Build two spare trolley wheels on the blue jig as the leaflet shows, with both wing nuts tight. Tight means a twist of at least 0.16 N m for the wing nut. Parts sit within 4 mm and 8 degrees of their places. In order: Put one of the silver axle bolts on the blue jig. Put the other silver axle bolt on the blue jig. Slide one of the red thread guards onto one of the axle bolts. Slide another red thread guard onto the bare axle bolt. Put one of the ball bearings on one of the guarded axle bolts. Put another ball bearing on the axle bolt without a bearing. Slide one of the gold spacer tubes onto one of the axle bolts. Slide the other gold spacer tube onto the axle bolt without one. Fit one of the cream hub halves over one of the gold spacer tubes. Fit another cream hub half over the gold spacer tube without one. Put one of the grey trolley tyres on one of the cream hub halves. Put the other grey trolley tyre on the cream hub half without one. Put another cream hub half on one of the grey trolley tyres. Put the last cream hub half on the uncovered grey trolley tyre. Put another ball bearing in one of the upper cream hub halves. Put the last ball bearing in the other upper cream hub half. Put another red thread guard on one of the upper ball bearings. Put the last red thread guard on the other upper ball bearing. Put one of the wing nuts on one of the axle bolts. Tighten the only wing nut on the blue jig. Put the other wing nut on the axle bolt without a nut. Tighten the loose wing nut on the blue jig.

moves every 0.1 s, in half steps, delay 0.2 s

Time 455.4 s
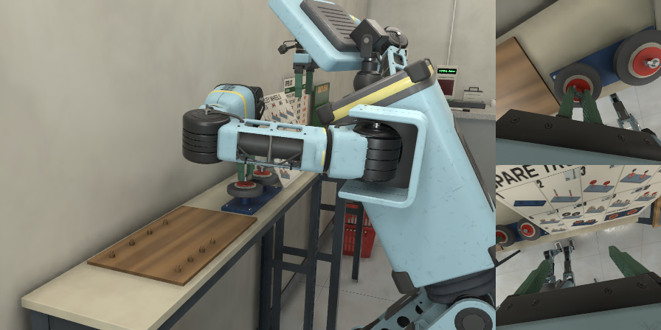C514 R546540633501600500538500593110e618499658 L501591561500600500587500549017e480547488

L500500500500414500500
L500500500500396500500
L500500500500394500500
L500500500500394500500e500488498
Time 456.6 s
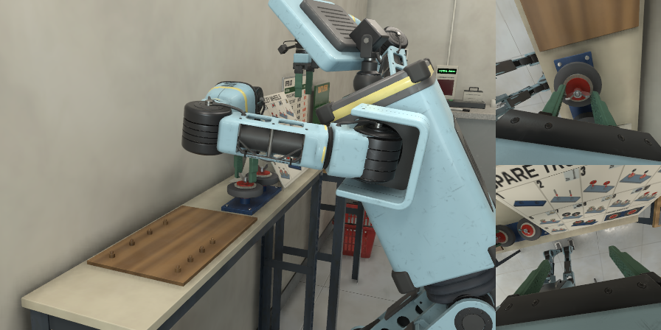C514 R546540633501600500538500593110e618499658 L501591562500600500421500561048e480542488

L500500500500394500500e501482494
L500500500500394500500
L500500500502400500469
L500500500500436500500
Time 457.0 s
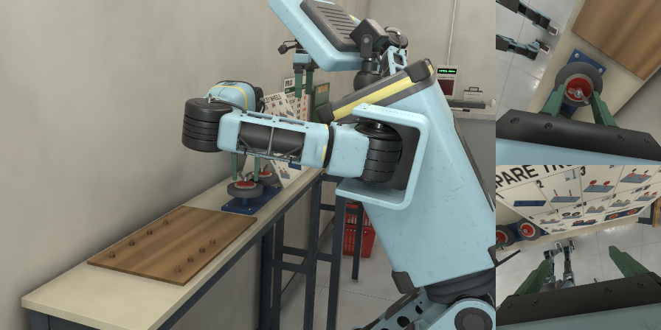C514 R546540633501600500538500593110e618499658 L501591562500600500401500488048e480539487

L500500500500474500500
hold
hold
L500500500500544500500
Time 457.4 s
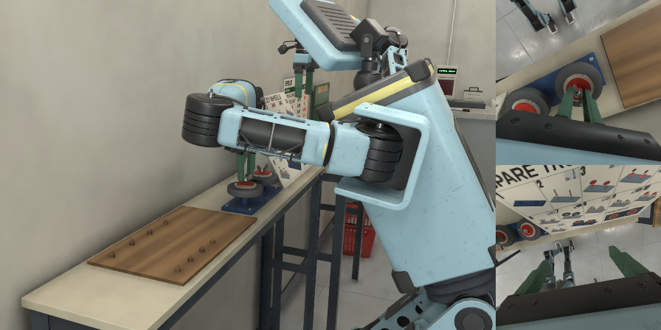C514 R546540633501600500538500593110e618499658 L501591562500600500413500451017e481539487

L500500500500588500500
L500500500500606500500
L500500500500604500500
L500500500500604500500e500506502
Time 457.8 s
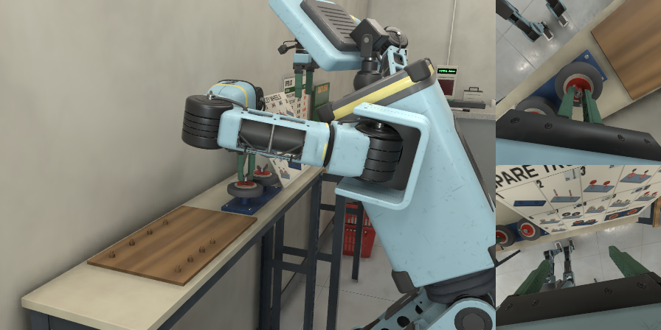C514 R546540633501600500538500593110e618499658 L501591562500600500402500481017e480540487

L500500500500606500500
L500500500500606500500
L500500500500606500500
L500500500500608500500
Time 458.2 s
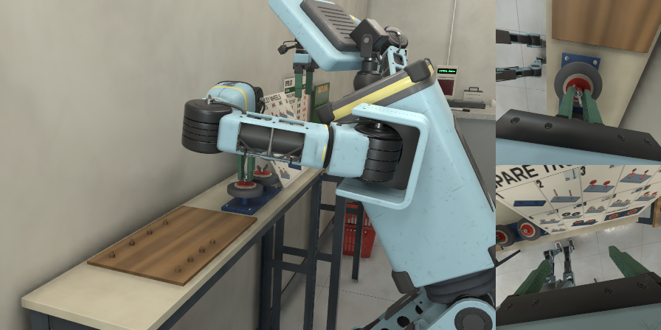C514 R546540634501600500538500593110e618499658 L501591562500600500422500563017e480543487

L500500500500608500500
L500500500500606500500e500500500
L500500500500606500500
L500500500500606500500
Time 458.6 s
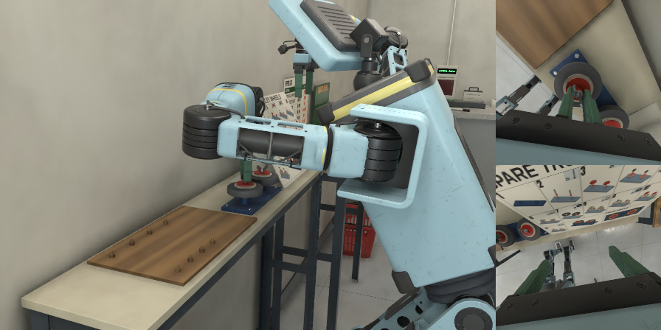C514 R546540633501600500538500593110e618499658 L501591561500600500490500600017e480545488

L500500500500606500500
L500500500500604500500
L500500500500592502531
L500500502500520500500
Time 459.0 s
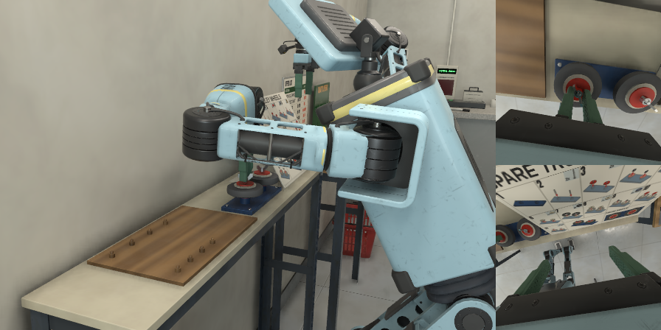C514 R546540633501600500538500593110e618499658 L501591561500600500555500584017e480546488

L500500502500442500500
L500500500500402500500e500488498
L500500500500396500500
L500500500500396500500
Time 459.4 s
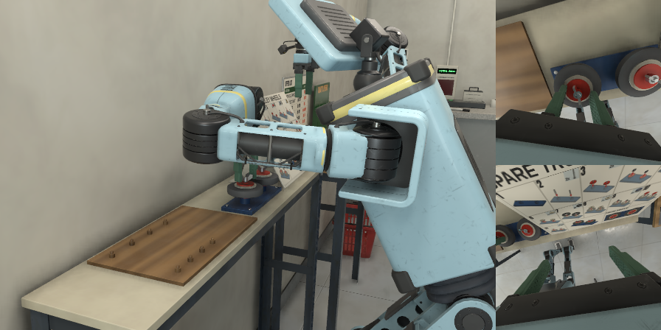C514 R546540634501600500538500593110e618499658 L501591562500600499561501579048e480546488

L500500500500396500500
L500500500500394500500
L500500500500394500500e501484496
L500500500502394500500
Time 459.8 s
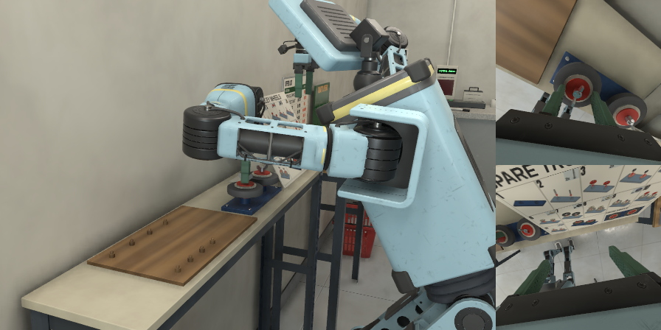C514 R546540634501600500538500593110e618499658 L501591562500600499488501599048e480545488

L500498500502396500500
L500500500500396500500
L500500500500394500500
L500500500500394500500
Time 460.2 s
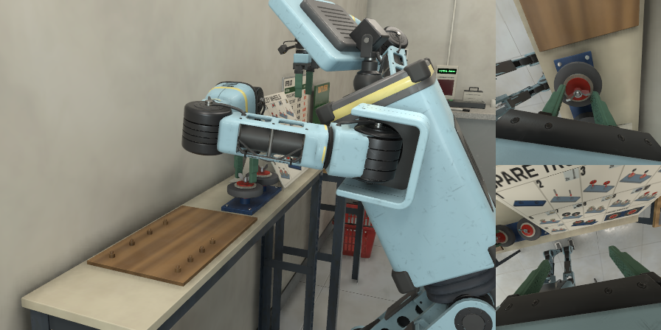C514 R546540633501600500538500593110e618499658 L501591562500600500421500562048e480542487

L500500500500394500500e501486496
L500500500500396500500
L500500500500402500469
L500500500500438500500
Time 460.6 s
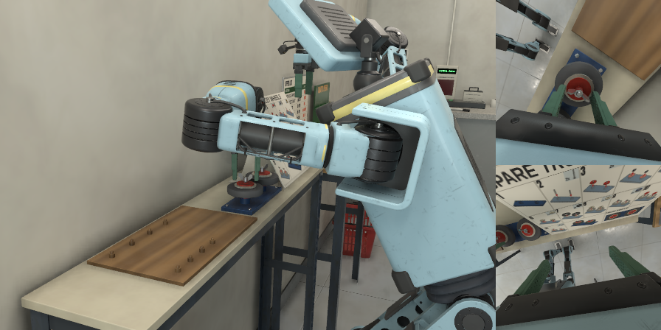C514 R546540634501600500538500593110e618499658 L501591562500600500400500498048e480541487

L500500500500474500500
hold
L500500500500500500497
hold
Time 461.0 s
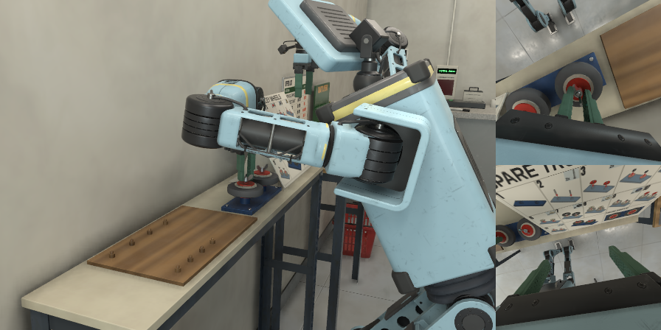C514 R546540633501600500538500593110e618499658 L501591562500600500413500451017e480539487

hold
L500500500500544500500
L500500500500588500500
L500500500500604500500e498506498
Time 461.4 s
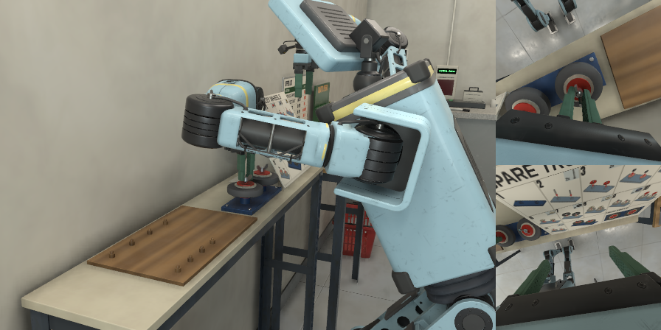C514 R546540633501600500538500593110e618499658 L501591562500600500411500454015e480540487

L500500500500604500505
L500500500500606500500
L500500500500606500497
L500502500500606500494
